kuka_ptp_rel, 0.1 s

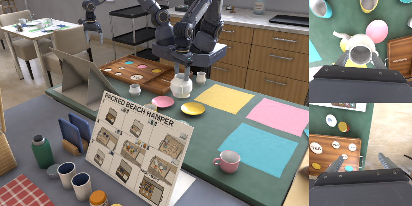R joints 27 26 0 83 -20 63 -29, 461 -457 222, 0 0 -100, 18 -98 0, 110. L joints 3 37 -7 83 -18 58 -19, 532 296 191, 1 0 -100, -34 -94 0, 71. Torso joints 575. Base. Camera 1486 924 711, -66 -56 -51, -63 77 -3

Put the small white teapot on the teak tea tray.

L: PTP_REL {A1 -2.08, A2 -0.40, A3 -0.52, A4 1.84, A5 -0.04, A6 -0.92, A7 3.91}
L: GRIP(61.1)
